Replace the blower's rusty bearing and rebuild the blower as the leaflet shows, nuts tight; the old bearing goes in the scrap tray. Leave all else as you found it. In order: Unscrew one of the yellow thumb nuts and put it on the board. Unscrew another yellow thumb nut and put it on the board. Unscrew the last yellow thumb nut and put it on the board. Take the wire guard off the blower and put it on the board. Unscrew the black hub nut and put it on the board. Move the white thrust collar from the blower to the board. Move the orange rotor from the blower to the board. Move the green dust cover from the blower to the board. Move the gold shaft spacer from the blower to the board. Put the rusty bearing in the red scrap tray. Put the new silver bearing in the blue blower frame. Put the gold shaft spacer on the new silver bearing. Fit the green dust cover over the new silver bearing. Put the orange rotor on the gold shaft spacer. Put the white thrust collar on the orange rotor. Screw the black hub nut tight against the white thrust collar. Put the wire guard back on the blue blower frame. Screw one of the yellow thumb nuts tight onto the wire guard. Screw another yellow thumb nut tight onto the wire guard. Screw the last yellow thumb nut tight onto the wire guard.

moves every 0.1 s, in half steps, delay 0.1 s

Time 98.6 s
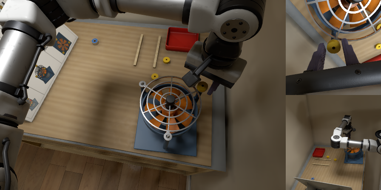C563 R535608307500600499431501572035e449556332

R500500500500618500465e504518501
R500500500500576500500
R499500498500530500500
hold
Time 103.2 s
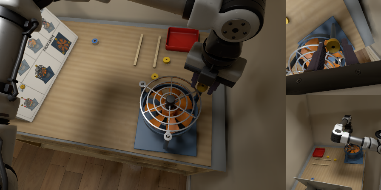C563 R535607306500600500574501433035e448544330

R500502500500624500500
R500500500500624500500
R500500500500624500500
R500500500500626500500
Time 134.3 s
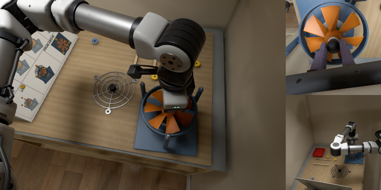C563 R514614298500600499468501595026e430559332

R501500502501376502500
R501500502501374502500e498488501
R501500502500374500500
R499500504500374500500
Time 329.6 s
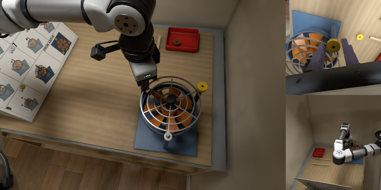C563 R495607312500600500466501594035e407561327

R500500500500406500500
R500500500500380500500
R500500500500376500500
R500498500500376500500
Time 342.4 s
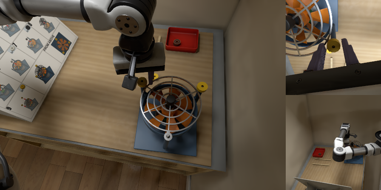C563 R495607312500600500404500472035e406551325

R500500500499374498500
R500500500500374500500
R500500500500374500500
R500500500500376500500
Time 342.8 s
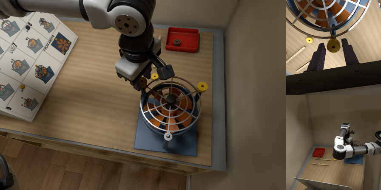C563 R495607312500600501460500408035e406546324

R500498500500376500500
R501498502500376500500e500472494
R500500500500374500500
R500500500500374500500
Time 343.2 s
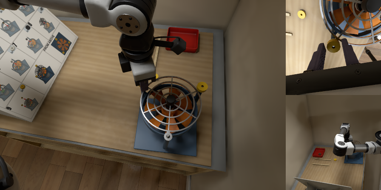C563 R495607312500600500544501410035e406540323

R500500500500374500500
R500500500500376500500e499490496
R499500498500376500500e500504500
R500500500502376499500
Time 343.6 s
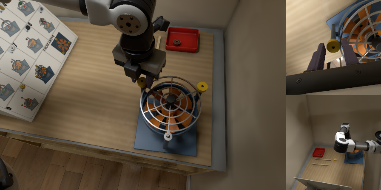C563 R495607312499600500597501477035e406536322

R500500500500374500500e500500500
R499500498500374500500e498504501
R500500500500382500465
R498500501500424500500
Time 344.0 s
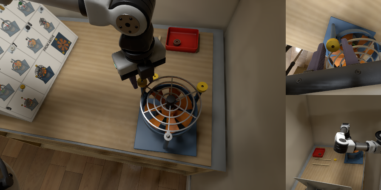C563 R495607312500600500580500560035e406535321

R500500500500468500500
R500500500
hold
hold
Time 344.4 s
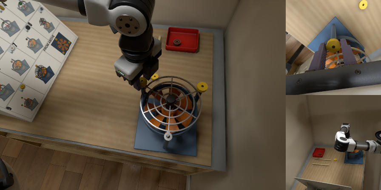C563 R495607312500600499563501577026e406533321

hold
hold
R500500500502548499500
R500500500500594500500e497534511
R500500500500618500500
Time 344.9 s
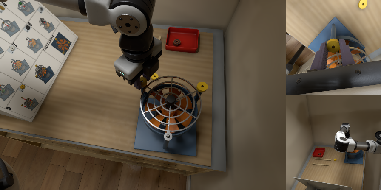C563 R495607312499600500578501562026e406536322

R500500500500618500500
R500500500500620500500
R500500500500620500500
R500500500500620500500
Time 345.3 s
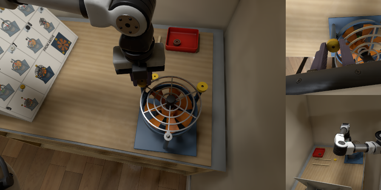C563 R495607312499600500599501484026e406543324

R502500499500620500500e499536509
R500500500500620500500
R500500500500620500500
R500498500500620500500
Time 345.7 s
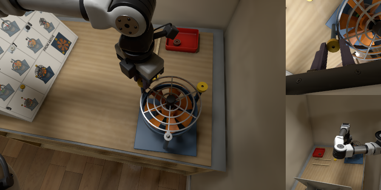C563 R495608312500600501554501416026e406549325

R500498500500620500500
R500498500500620500500
R500498500498620501500e504530505
R500498500500620500500
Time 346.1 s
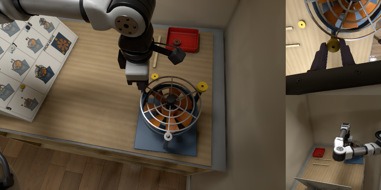C563 R495608312500600501474501404026e406555326

R500498500500620500500
R500498500500620500500
R500498500500618500500
R500498500500618500500
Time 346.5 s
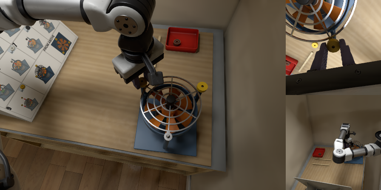C563 R495608312501600500407501464026e406559326

R500498500500620500500e505524503
R500498500500620500500e503512501
R500498500500620500500e499480498
R500498500500620500500
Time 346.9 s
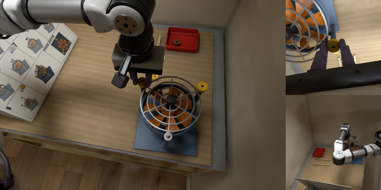C563 R495608312501600500407501536026e406560326

R500498500500614500500
R500498500500576500500
hold
hold
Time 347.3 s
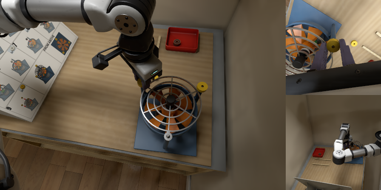C563 R495608312500600499445501584026e406561327

R500498500500504500500
hold
hold
R500498500500504500518
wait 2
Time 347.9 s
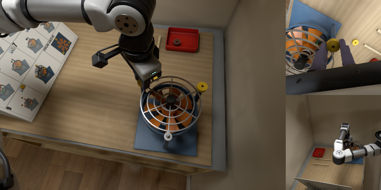C563 R495608312500600499446501584029e406561327

hold
hold
hold
R500488500500490500500
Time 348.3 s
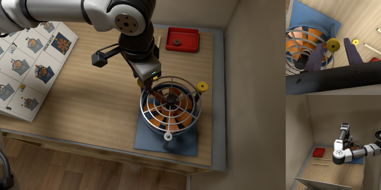C563 R495607312500600499447501585044e407561327

R499464504500474500500
R504454518500450500500
R511462539500428500500
R519482557500410500500
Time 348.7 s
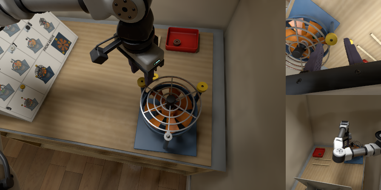C563 R497600317501600500418501558044e407555326

R520502567500400500500
R519520570500396500500
R518534566500396500500
R517546558500396500500
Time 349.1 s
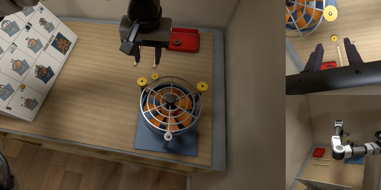C563 R501604331500600499401500489044e410552327

R515554550502396499500
R513562540502394499500e515526508
R513568532502394499500e515528508
R510574524500396500500e513532506
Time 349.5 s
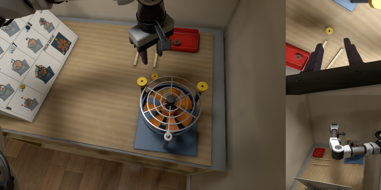C563 R503615338500600500428500431044e413556329

R506576519500396500500
R504576513500396500500
R504574507502394499500
R501572504502414499500
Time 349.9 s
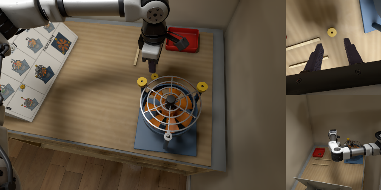C563 R504631341500600500493500400044e415563329

R499566503502446499500
R498548501500476500500
R500524500
hold
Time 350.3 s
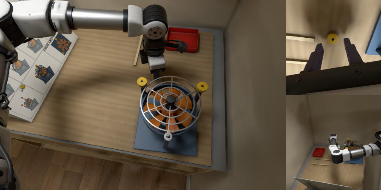C563 R504641341499600500518500402044e416567330

hold
hold
R500516500500502500500
R500532500500504500500
R502540499
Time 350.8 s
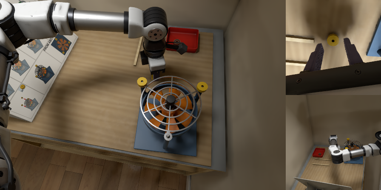C563 R504645341499600500516500401044e416569330

R503532501
R502520499
hold
hold
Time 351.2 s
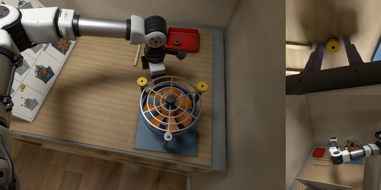C563 R504648341500600500516500401044e417571330

R500500500500500500460
R500500500500500500460
R500500500500500500460
hold
R500500500500500500464
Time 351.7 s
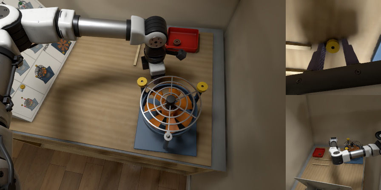C563 R504648341500600500516500401026e417571330

hold
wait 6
R500472500500492500500e493496498
R500440500500480500500e491480499
R500406494502460499500
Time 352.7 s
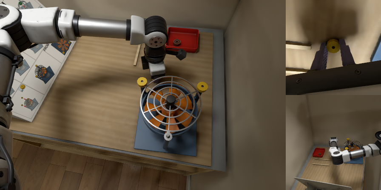C563 R504643341500600500522500402026e416570329

R499388485500446500500
R502376476500438500500
R506376466498438501500
R506386447500438500500
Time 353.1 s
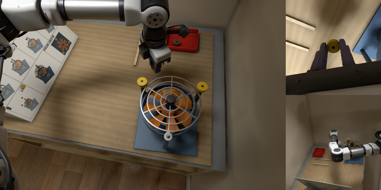C563 R505622338500600501554501416026e415558329

R506398430500440500500
R507418413498442501500
R509438400498442501500
R511464389498442501500
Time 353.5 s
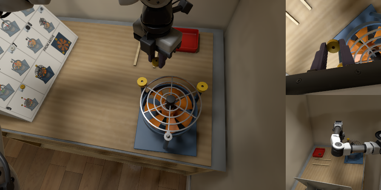C563 R506603323500600501584501445026e416546328

R513484382498440501500
R515498375498438501500e540464501
R514504371499436498500e552464499
R512510372499436498500
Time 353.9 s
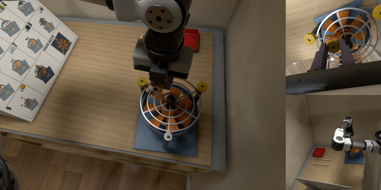C563 R508600299499600501599501485026e424537327

R511514380498440501500e570478502
R509520408498452501500e566510509
R507522439497466499500e549520509
R503516472497482499500
